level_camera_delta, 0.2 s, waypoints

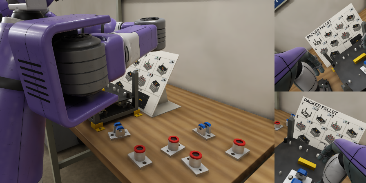R -186 268 873, -14 97 19, 79 -1 61, 60, tips 15 9 124, 24 84 125, 6 84 125, -11 42 61. L -352 144 1005, 0 100 -1, -80 0 -60, 30, tips 15 -24 124, 23 -69 125, 6 -70 125, -10 -40 66. Base. Camera 451, 0 36 93, 100 0 0

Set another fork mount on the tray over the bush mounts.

R548498470497502498499t500500500i500500500m500500500r501499504 L500500500500500500501t500499500i500501500r500500500 B500500500
